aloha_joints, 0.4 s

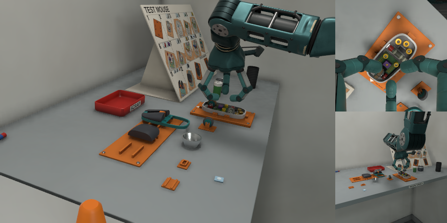R joints 49 9 86 -48 -83 -110, 238 -350 51, -17 -9 -98, 50 85 -16, 34, tips 0 -25 136, 22 13 136, -22 12 136. Torso joints 813. Base. Camera 633 317 307, -31 -87 -38, -95 30 8
[0.859, 0.165, 1.500, -0.844, -1.457, -1.923, 0.23, 0.000, -0.025, 0.136, 0.022, 0.013, 0.136, -0.022, 0.012, 0.136, 0.813, 0.000, 0.000, 0.000]

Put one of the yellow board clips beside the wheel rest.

[0.847, 0.154, 1.501, -0.862, -1.448, -1.924, 0.22, 0.000, -0.024, 0.138, 0.021, 0.012, 0.137, -0.021, 0.012, 0.137, 0.813, 0.000, 0.000, 0.000]
